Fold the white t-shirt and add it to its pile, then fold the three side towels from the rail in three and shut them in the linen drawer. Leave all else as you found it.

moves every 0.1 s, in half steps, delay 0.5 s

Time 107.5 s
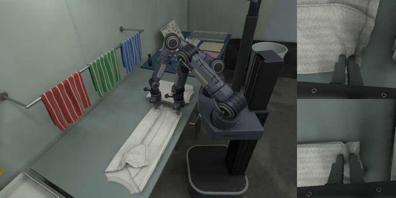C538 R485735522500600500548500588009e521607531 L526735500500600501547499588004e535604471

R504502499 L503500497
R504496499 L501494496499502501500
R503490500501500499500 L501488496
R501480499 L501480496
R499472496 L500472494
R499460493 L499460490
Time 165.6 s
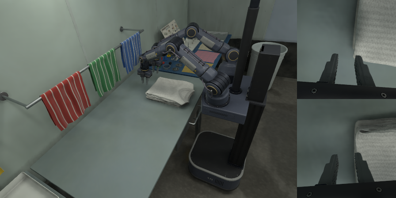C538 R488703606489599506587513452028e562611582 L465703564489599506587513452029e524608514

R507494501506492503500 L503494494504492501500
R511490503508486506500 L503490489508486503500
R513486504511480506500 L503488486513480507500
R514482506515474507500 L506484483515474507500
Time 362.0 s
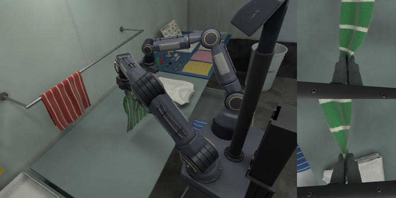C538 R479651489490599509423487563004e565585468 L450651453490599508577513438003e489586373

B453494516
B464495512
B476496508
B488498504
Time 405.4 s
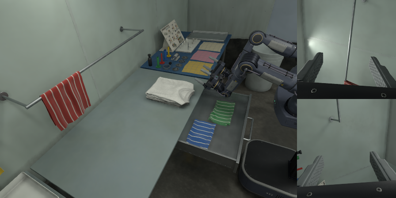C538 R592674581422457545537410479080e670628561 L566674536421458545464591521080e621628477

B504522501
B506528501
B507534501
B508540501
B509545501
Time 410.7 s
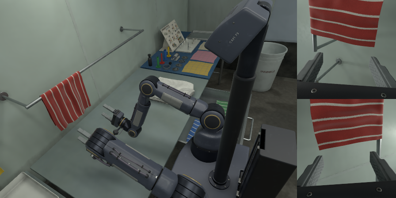C538 R406674459420457542538410480080e483628442 L381674413420458542463591520080e438628356

hold
hold
hold
R493498507 L494498506
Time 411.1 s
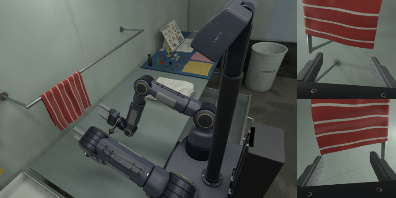C538 R399674462420457542538410480080e478627444 L375674415420458542463591520080e432628358

R481498515 L483498514
R469500525 L467500524
R460500531 L460502531
R454500534 L456502532
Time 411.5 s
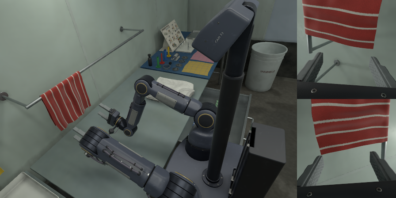C538 R399674462420457542538410480080e478628444 L375674415420458542463591520080e432628358

R456498532 L454498531
R462500526 L457498528
R464500524 L462498524
R469500519 L470498518
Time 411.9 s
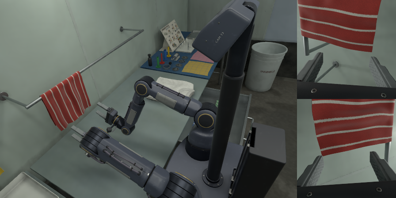C538 R394674466420457542538410480080e477629444 L370674419420458542463591520080e432630359

R473498515 L473496512
R477496511 L479496510
R480494511 L479496510
R481492513 L483494511
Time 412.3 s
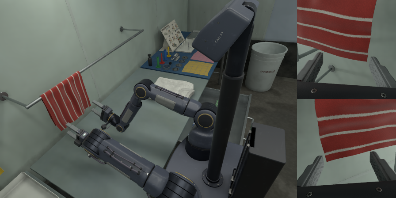C538 R385674472420457542538410480080e476634445 L360674425420458542463591520080e432635361

R484490510 L484492510
R489486506 L491486508
R494482503 L497482503
R499482501 L500482500
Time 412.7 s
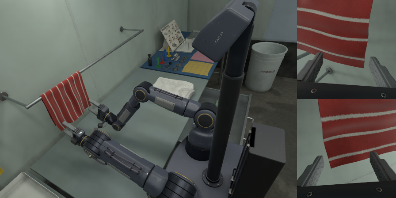C538 R379674475420457542538410480080e475638445 L355674428420458542463591520080e432638363

R500486500 L499486499
hold
L501494499
hold
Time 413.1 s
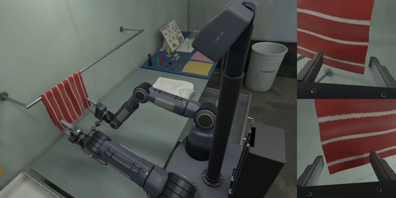C538 R376672477420457542538410480080e475639444 L351672431420458542463591520080e432640363

hold
hold
hold
R503496497
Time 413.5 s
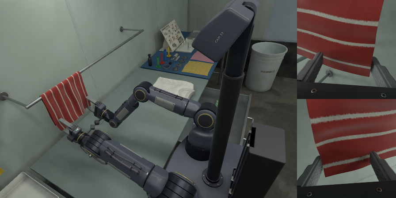C538 R375671478420457542538410480080e475638444 L351670431420458542463591520080e432638363

hold
hold
hold
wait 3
R496496504500500500460 L499496499501500501460
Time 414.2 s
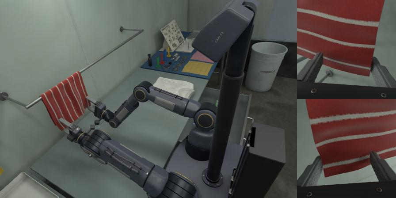C538 R375670478420457542538410480080e475637444 L351670431420458542463591520080e432638363

R490494507500500500460 L497496500501500501460
R493494504500500500490 L500496500500500500460
R501496499500500500490 L504498499500500500460
R507498496500500500490 L510498496500500500490
R511502494500500500490 L513502493500500500460
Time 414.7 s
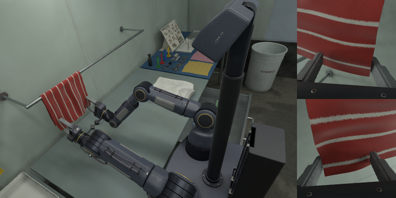C538 R375670478420457542538410480080e475637444 L351670431420458542463591520080e432638363

R513502493500500500490 L513502493500500500460
R513504493500500500490 L513502493
R513502493500500500490 L513502493
R513502493500500500490 L513502493
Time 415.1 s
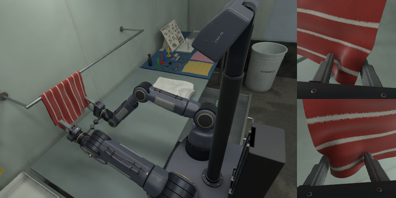C538 R374670478420457542538410480067e475638444 L351670431420457542463590520040e432638363

R509500494500500500490 L509500494
R504500496500500500490
R503498497500500500490
R501498499500500500490
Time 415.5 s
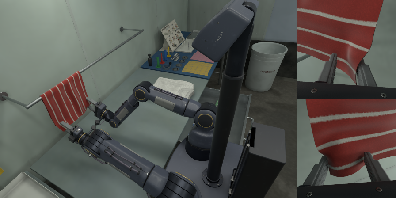C538 R376671477420457542538409480060e475637444 L353671429420458542463591520032e432637363

R503498500500500500490
R503498500500500500490
R504498499500500500490
R501498499500500500490
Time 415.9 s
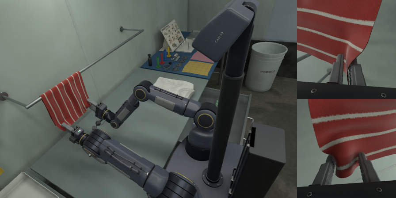C538 R377671477420458543538409480041e475636444 L354671429420458542463591520010e432636362

R501498499500500500490
R501498499501500501495
R503498497501500501495
hold
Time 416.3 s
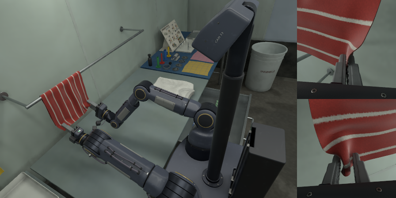C538 R377671477420458543537409480020e475636444 L354671429420458542463591520002e432636362

hold
hold
hold
hold
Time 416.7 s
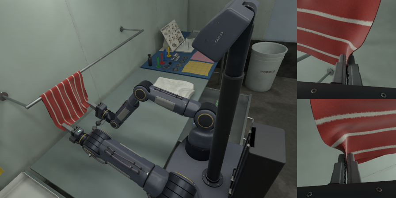C538 R377671477420457542538410480003e475636444 L354671429420458542463591520002e432636362

hold
hold
hold
hold
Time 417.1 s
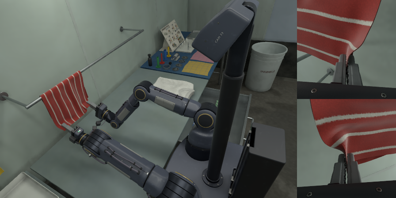C538 R377671476420457542538410480003e475636444 L354671429420458542463591520002e432636362

hold
R506498497499500499500 L507498496
R510496496499500496500 L511496494499502499500
R518494490497500494500 L518492490496502496500
R526490486497500494500 L526490486496500493500e500468483
R533490482496500493500e515462507 L534488481494500491500
R538488482496500490500e521456507 L537488481494500491500
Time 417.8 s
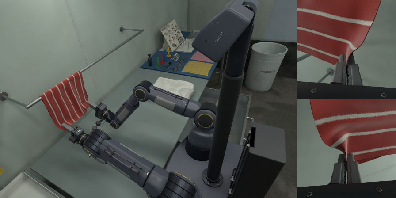C538 R377671476420457542538410480003e475636444 L354671429420458542463591520002e432636362

R538488482493498487500e525450506 L537488481494504489500
R534488481492496486500 L536488482492506486500
R531486483492494483500 L530486482489508483500
R530486485490490479500 L527486485486512480500
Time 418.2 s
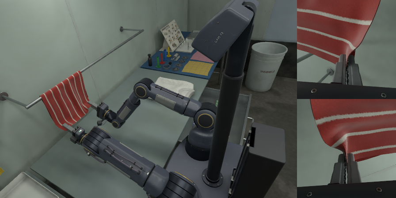C538 R380670475419461543535408482003e477631444 L358670427419461543466592518002e432631360

R526484486489488477500 L524486485487514479500
R526486486488486476500 L521484485486516477500
R526486486489486474500 L523484486486516474500
R528486486489486474500 L526484486485516476500
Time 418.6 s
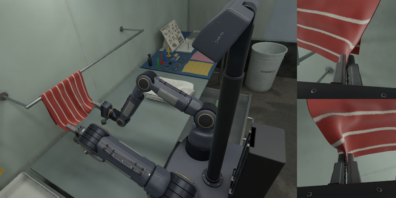C538 R387669472416469544528405486003e482621446 L364669424417468546472595515002e434621356

R527484485488486476500 L527484488485516476500
R528484486488486476500 L526484486486516477500
R526478486486486474500 L526478486486516474500
R527472485486488474500 L527474485488514473500
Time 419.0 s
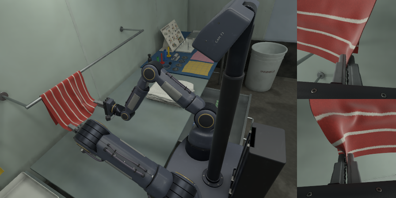C538 R393666468408487538512401495003e491608446 L370666420419487557489599507002e438608347

R527466485485490476500 L527466485488512473500
R527462485483492474500 L526462483488510473500
R527458488483494472500 L524458485488508470500
R527454485483494472500 L524456485488508470500
